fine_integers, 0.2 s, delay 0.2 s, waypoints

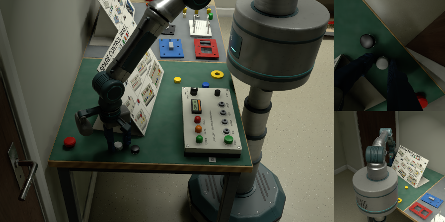R 638 348 19, 0 0 -100, 92 40 -1, 39. Base. Camera 584 1236 911, -11 -76 -64, -99 10 4
63755,34816,1902,-17211,-26262,87,3920,0,0,0

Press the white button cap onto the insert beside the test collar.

63718,34783,1617,-17113,-26297,6,19,-3,-87,1
